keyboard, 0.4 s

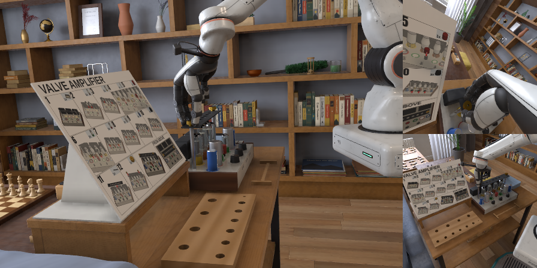R -43 187 1163, 0 100 0, -51 0 86, 25, tips 22 43 176, 33 90 178, 9 90 178, -14 57 94, -30 56 85. Base. Camera 1178, -1 20 98, 100 6 0

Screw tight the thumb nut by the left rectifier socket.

> x13 thumb 1 9 -2 index 0 -6 -1 middle -1 -5 -2 ring 0 0 -3 little 0 0 -2
